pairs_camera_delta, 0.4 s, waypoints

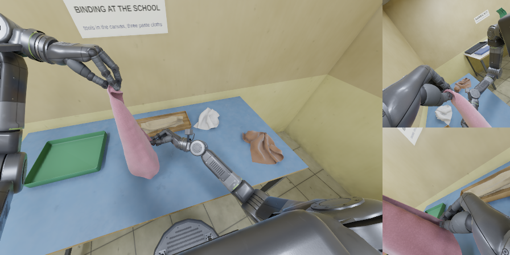R -182 63 609, -95 29 -8, -27 -70 66, 0, tips 15 39 126, 21 50 125, 4 50 125, -12 47 122, -28 50 110. L -212 -112 357, 50 63 59, -86 45 25, 0, tips 14 -40 126, 21 -53 126, 3 -51 126, -12 -47 121, -28 -49 109. Base. Camera 664, 0 -69 -73

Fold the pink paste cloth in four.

R: position x=+5 y=-2 z=+0 rotation rx=+0.7 ry=+0.8 rz=-0.7 thumb thumb_x=+1 thumb_y=+20 thumb_z=-8 index index_x=-1 index_y=-10 index_z=-4 middle middle_x=+0 middle_y=-4 middle_z=-2 ring ring_x=+0 ring_y=+0 ring_z=+0 little little_x=+0 little_y=+0 little_z=+0 | L: position x=-2 y=+0 z=+2 rotation rx=-0.1 ry=-1.5 rz=-1.7 grip=+1 thumb thumb_x=+3 thumb_y=-19 thumb_z=-6 index index_x=-1 index_y=+12 index_z=-4 middle middle_x=+1 middle_y=+4 middle_z=-2 ring ring_x=+0 ring_y=+0 ring_z=+0 little little_x=+0 little_y=-1 little_z=+0 | base forward=+0 left=+0 turn_left=+0.0
